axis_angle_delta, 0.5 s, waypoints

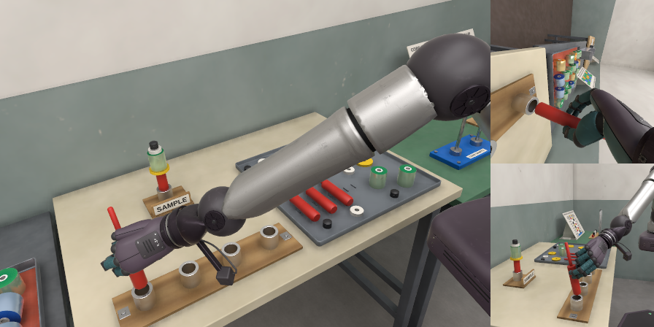R 212 741 142, 73 40 -56, -48 88 -1, 22, tips 16 28 124, 24 65 125, 7 65 125, -10 43 56, -22 42 51. Base. Camera -308 597 628, 83 -14 -53, -21 -97 -7

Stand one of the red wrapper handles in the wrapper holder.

position: -0.5 -0.4 -2.5; rotation: 0.48 -0.88 0.00 7.6; gripper: 0.7; thumb: 0.2 2.3 -0.8; index: -0.1 -1.2 -0.4; middle: -0.1 -1.1 -0.4; ring: 0.1 0.0 0.0; little: 0.1 -0.1 0.1
base: 0.0 0.0 0.0
